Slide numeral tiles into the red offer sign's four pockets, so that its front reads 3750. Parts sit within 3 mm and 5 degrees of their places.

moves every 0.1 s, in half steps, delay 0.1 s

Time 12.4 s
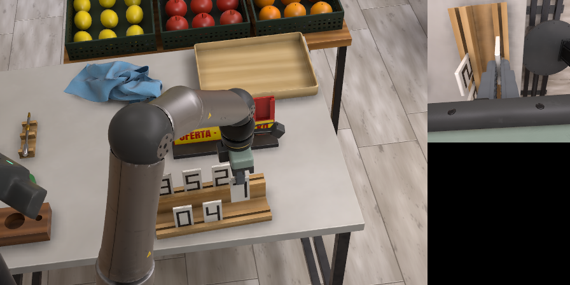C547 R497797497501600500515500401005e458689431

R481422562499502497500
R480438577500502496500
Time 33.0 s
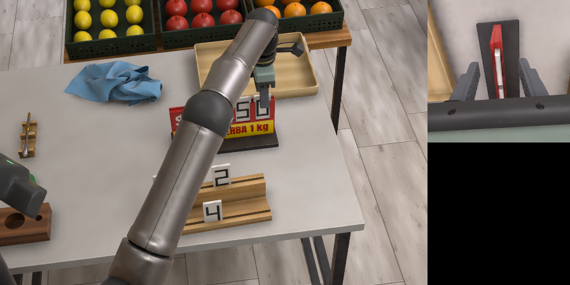C547 R514800563500600500510500401050e483730479

R501460498
R498434495
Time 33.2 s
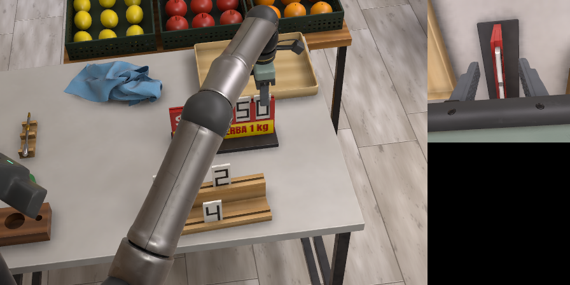C547 R514797563500600500510500401050e483730479

R495414488
R486412470
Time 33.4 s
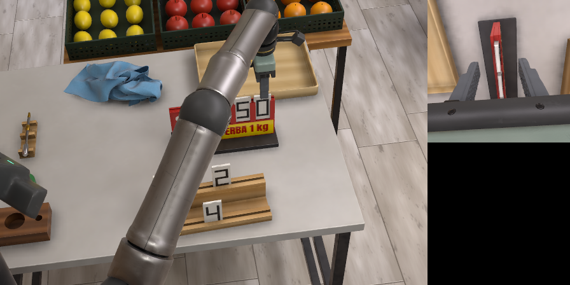C547 R514789562500600500510500401050e482728478

R479426453
R479454450
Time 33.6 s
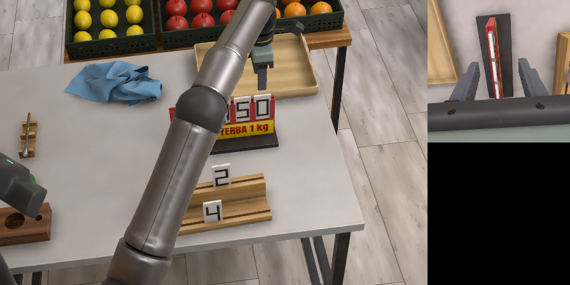C547 R512780558500600500510500401050e480723475

R484478462
R490494481
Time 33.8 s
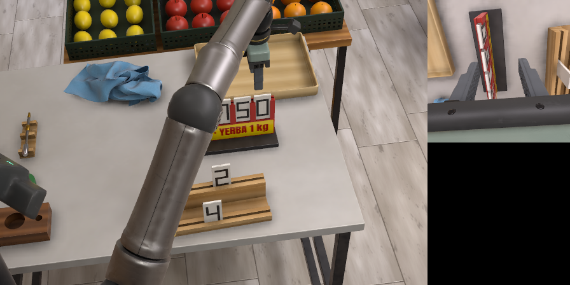C547 R510776553500600500510500401050e478716469

hold
hold
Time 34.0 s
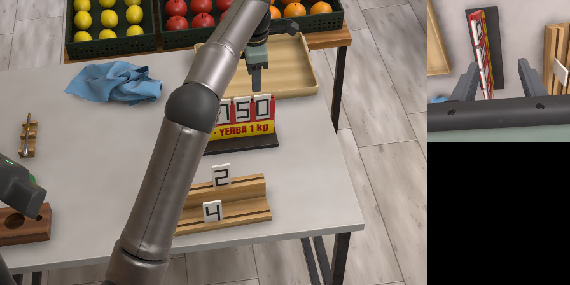C547 R509775552500600500510500401050e478713467

hold
hold
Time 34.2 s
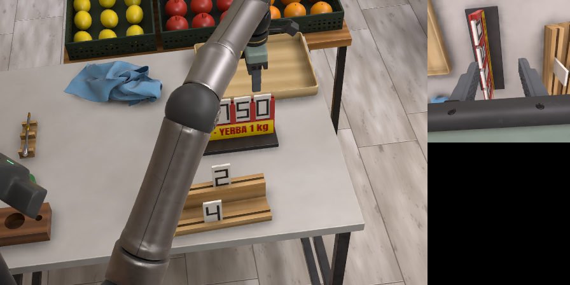C547 R509775552500600500510500401050e478713467

hold
hold
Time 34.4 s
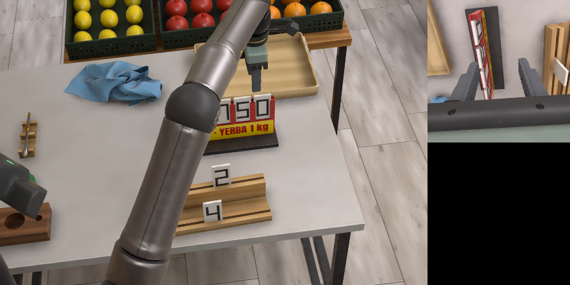C547 R509775552500600500510500401050e478713467

hold
hold
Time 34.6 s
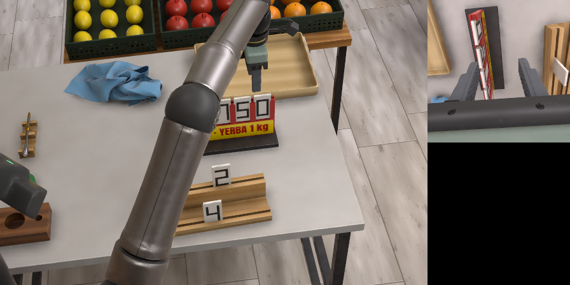C547 R509775552500600500510500401050e478714467

hold
hold
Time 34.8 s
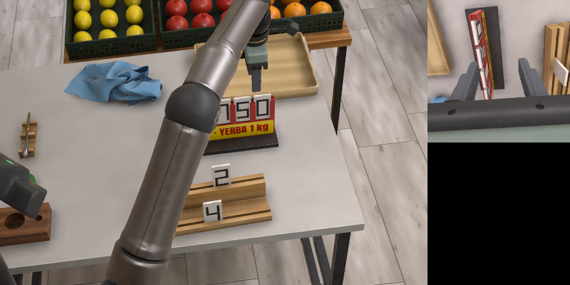C547 R509775552500600500510500401050e478714467

done
